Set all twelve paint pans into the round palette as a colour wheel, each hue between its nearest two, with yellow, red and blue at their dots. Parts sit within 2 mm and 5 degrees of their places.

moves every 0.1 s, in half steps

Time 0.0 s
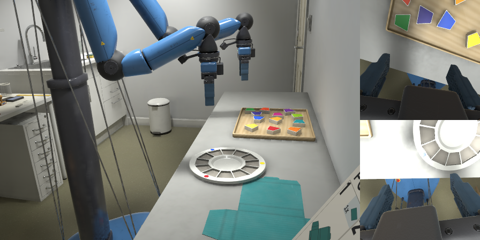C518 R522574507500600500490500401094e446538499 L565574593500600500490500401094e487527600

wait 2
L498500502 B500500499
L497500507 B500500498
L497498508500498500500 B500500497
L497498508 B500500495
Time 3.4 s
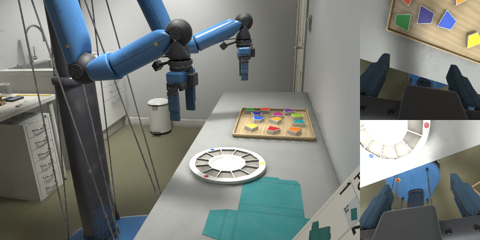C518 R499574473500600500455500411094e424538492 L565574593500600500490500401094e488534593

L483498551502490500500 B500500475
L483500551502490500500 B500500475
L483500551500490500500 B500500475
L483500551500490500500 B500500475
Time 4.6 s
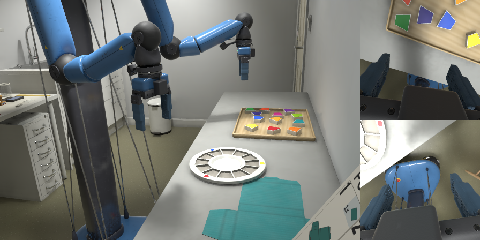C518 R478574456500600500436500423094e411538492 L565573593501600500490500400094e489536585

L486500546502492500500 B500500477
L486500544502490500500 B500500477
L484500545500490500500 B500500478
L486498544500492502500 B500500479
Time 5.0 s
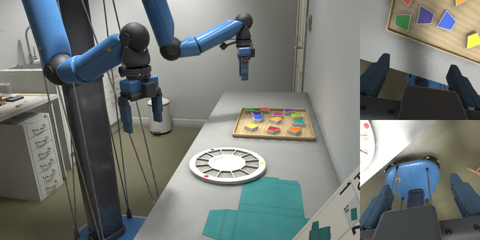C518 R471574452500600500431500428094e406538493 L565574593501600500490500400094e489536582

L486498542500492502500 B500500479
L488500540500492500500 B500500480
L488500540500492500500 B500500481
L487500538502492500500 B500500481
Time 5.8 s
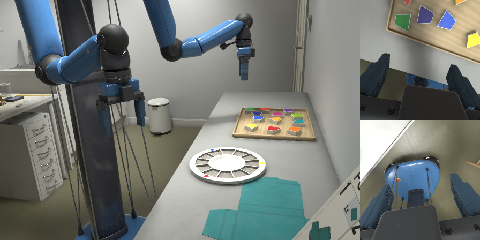C518 R459574446500600500423500436094e399538494 L565574593501600500490500401094e490536577

L490500530500494500500 B500500485
L492498529500494500500 B500500486
L492498527500494500500 B500500487
L491500523502496500500 B500500488
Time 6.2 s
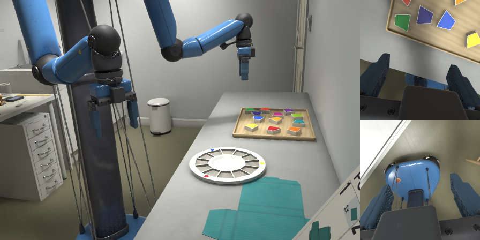C518 R455574445500600500421500439094e397538495 L565573593501600500490500401094e491537575

L493500521502496500500 B500500489
L495500521500496500500 B500500490
L495498519500496500500 B500500491
L494500517500496500500 B500500492
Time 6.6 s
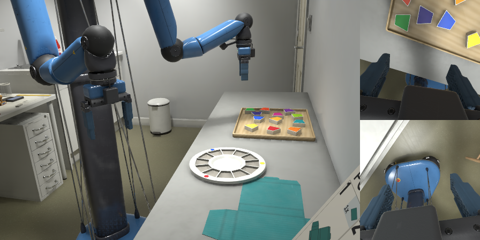C518 R451574443500600500419500442094e395538496 L565573593501600500490500401094e491537573

L496500515 B500500494
L498500512500498502500 B500500495
L497498508 B500500495
L497500507500498500500 B500500496
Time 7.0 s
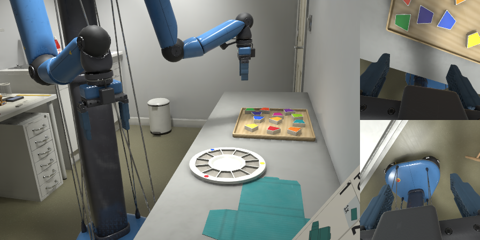C518 R449574443500600500418500443094e394538496 L565573593500600500490500401094e492536573

L497500505 B500500497
L499500504
hold
hold
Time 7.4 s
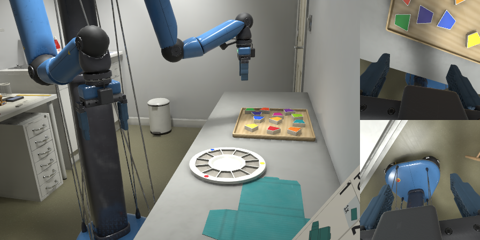C518 R449574443500600500417500444094e394538496 L565574593500600500490500401094e491537572

hold
R500504500 L500504500
R500516500e500518500 L500516500e500518500
R500532500e500536500 L500532500e500536500
R500544500e500544500 L500544500e500544500
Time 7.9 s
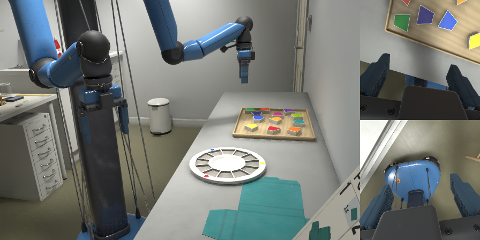C518 R449577443500600500417500444094e394541496 L565577593500600500490500401094e491540572

R500552500e498542502 L500552500e498542498
R500550500e498542502 L500550500e498542498
R500542500e500542500 L500542500e500542500
R500540500e500542500 L500538500e500542500
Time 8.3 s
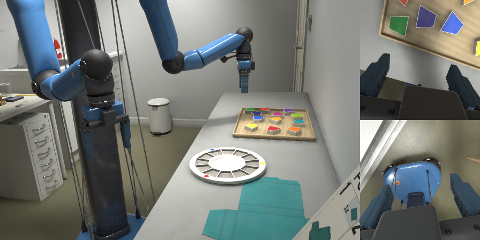C518 R449588443500600500417500444094e393551496 L565588593500600500490500401094e491550572

R498540500e500542500 L500540500e500542500
R498542500e500542500 L500542500e500542500
R500540500e500540500 L500540500e500542500
R500536500e502540500 L500536500e500540500
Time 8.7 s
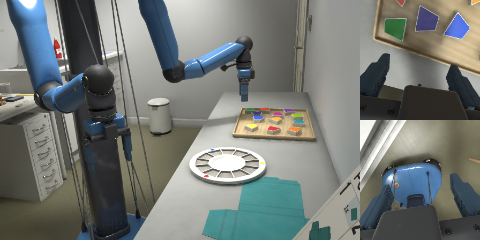C518 R449598443500600500417500444094e393560496 L565598593500600500490500401094e491559572

R500526500e504540497 L500526500e502540502
R500512500
hold
hold
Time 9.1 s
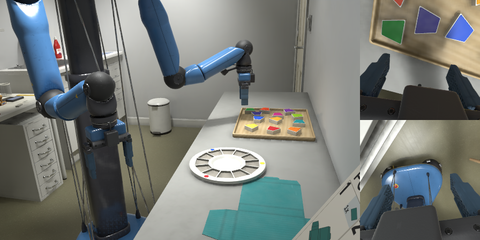C518 R449601443500600500417500444094e394565496 L566601593501600500490500401094e492564572

hold
L498502500
hold
L500500498500502500500
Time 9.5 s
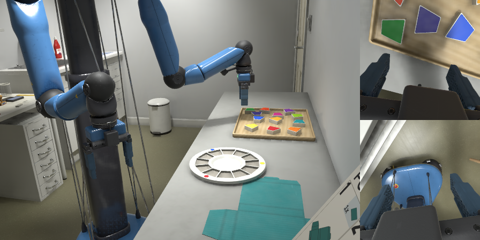C518 R449601443500600500417500444094e394565496 L565601593500600500490500401094e491564572

L501500492500506500460
L501500478500514500500
L501498465500522500500
L502498455500530500500
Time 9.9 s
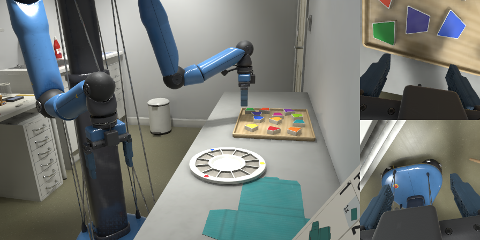C518 R449601443500600500417500444094e394565496 L565601588500600500480500402084e491564571

L502500447500536500500
L502502445500538500500
L502504445498536500500
L504508445498536500500
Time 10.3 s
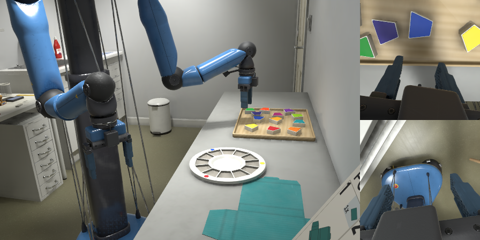C518 R449601443500600500417500444094e394565496 L566601577500600500454500411054e490564569

L504510445500538500500
L502514447500538500500
L502518447498536500500
L500522445498536500500
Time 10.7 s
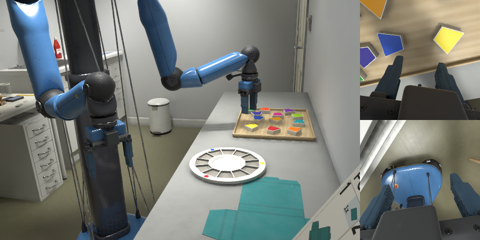C518 R449601443500600500417500444094e394565496 L566604565500600500430500428054e489565567

L500524445500536498500
L501520451500534498500
L502516457500528500500
L502510471498518500500
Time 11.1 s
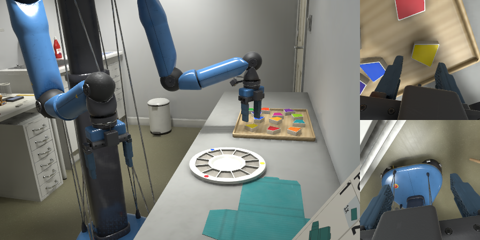C518 R449601443500600500417500444094e394565496 L566609554500600500415501448054e489565565

L500504486498510500500
hold
L500500498
L500500500
hold
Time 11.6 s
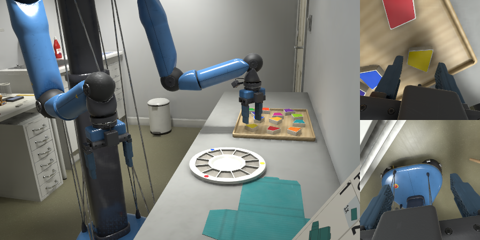C518 R449601443500600500417500444094e394565496 L566610552500600499412500452054e489565564

hold
L502502500
L502508500
L502514500
L502518500
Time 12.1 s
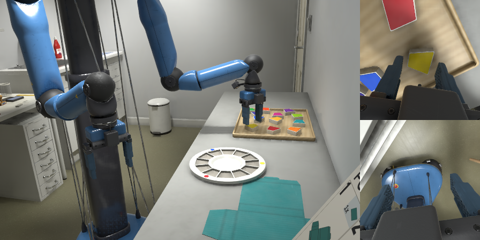C518 R449601443500600500417500444094e394565496 L567611552500600499412500452054e489565564

L500520500
L500518500
L500514500
L500510500
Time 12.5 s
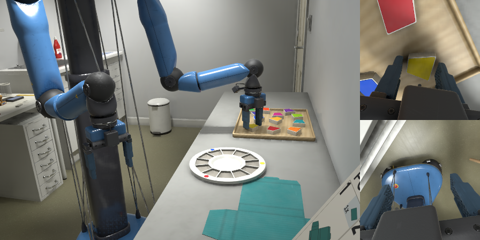C518 R449601443500600500417500444094e394565496 L567616552500600499412500452054e489565564

hold
hold
L498500500500500500481
hold
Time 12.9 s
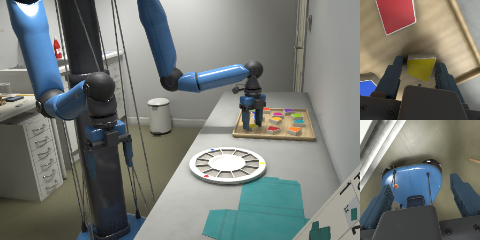C518 R449601443500600500417500444094e394565496 L567616552500600499412500452054e488565564

hold
hold
hold
hold
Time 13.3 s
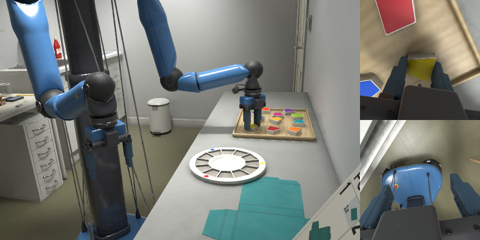C518 R449601443500600500417500444094e394565496 L567616552500600499412500452040e488565564

hold
hold
L500500500500500500494
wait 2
L500496500
L502494500
L502484500
L500474500
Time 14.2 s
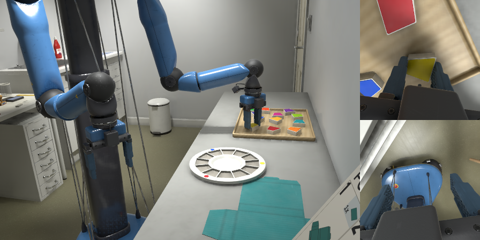C518 R449601443500600500417500444094e394565496 L567615552500600499412500452040e489565564

L500464500
L500460498
L499464496500496500500
L499472494500494500500
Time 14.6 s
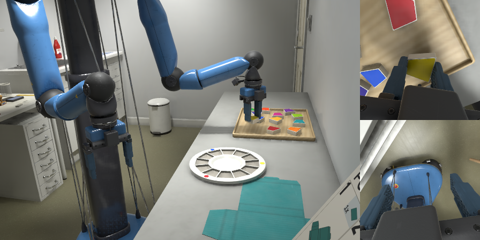C518 R449601443500600500417500444094e394565496 L567608551501600499413500451040e490564564

L498480488500490500500
L498488484500486500500
L495496479500482500500
L492500475500478500500
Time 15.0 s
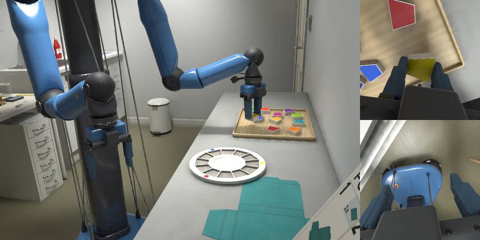C518 R449601443500600500417500444094e394565496 L566604548501600500419500442040e490564563

L492500471500472500500
L493498465500468500500
L492498461500466500500
L492500461498464500500
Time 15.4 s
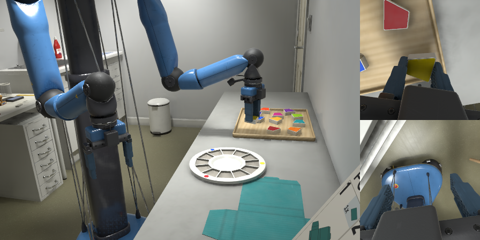C518 R449601443500600500417500444094e394565496 L564604540501600500434501425040e490564562

L492500461498464500500
L492498461500464500500
L492498459500462500500
L490500457498462500500
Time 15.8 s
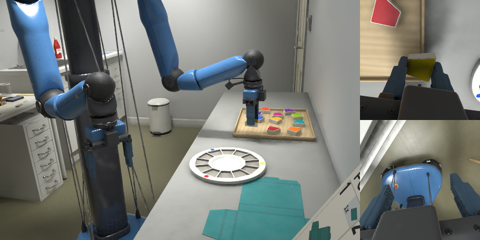C518 R449601443500600500417500444094e394565496 L563604531501600500458501409040e490564560

L492498459498464500500
L492498461500464500500
L493498463500462502500
L493500463498462500500
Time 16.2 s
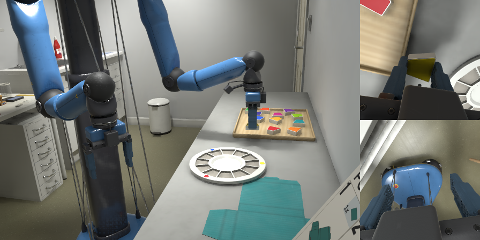C518 R449601443500600500417500444094e394565496 L561604523501600501482501402040e491564557

L494500460498464500500
L494498458500464500500
L494498458500464500500
L492500459500462500500
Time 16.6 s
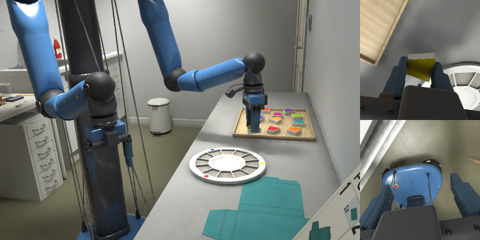C518 R449601443500600500417500444094e394565496 L559604513500600500513500401040e493563554

L490500459500462500500
L490498459500464500500
L492500461498464500500
L492500461498462500500
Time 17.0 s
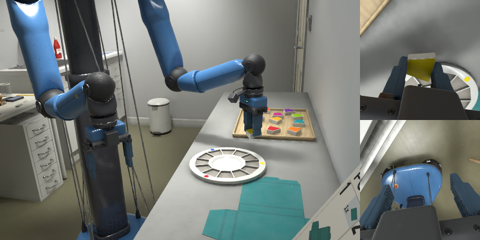C518 R449601443500600500417500444094e394565496 L557604505500600501538501407040e494562551

L492498459500462500500
L492498459500464500500
L492498459500464500500
L490498461498464500500
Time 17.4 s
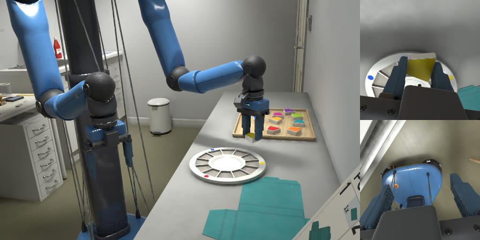C518 R449601443500600500417500444094e394565496 L555604495500600501565501424040e496561547

L490498461498464500500
L490500461500462500500
L492498459500462500500
L492498459500464500500
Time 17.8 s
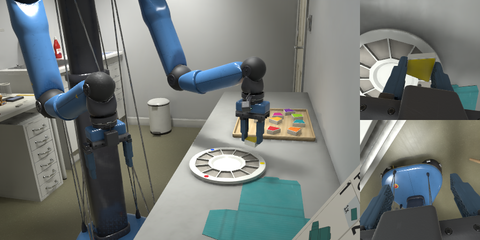C518 R449601443500600500417500444094e394565496 L553604486500600501584501446040e497559542

L492500461500466500500
L493500465500468500500
L493500469498470500500
L494498475498474500500
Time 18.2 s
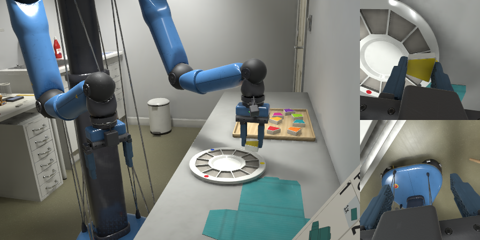C518 R449601443500600500417500444094e394565496 L552604478500600500595501468040e499557537

L495500480500480500500
L495502482500484500500
L498510486500490500500
L499516492500494500500
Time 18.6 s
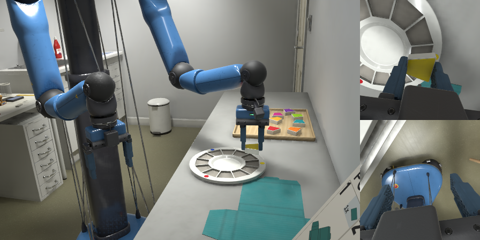C518 R449601443500600500417500444094e394565496 L551605474499600500598501480040e499556535

L500522498500496500500
L500526500
L498526500
L500520498
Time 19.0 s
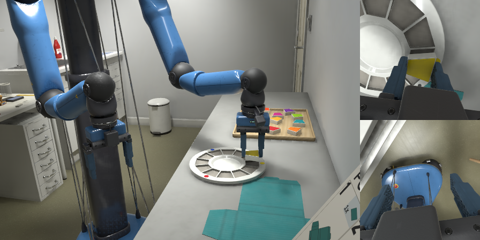C518 R449601443500600500417500444094e394565496 L551611474499600500598501482040e499556535

L500512498
L500506498
hold
hold
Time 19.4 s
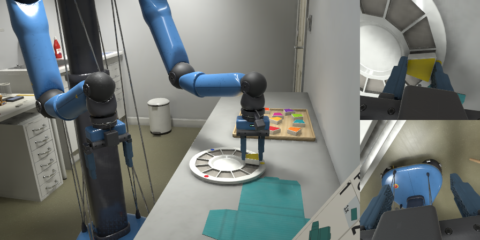C518 R449601443500600500417500444094e394565496 L550613474499600500598501482040e499556535

hold
L500500502
L501502504
L503502504500498500500
L502502502
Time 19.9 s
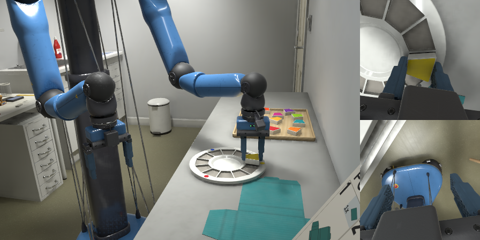C518 R449601443500600500417500444094e394565496 L551613474499600500598501482040e499556535

L500504502
L500506502
L500506500
L500504500
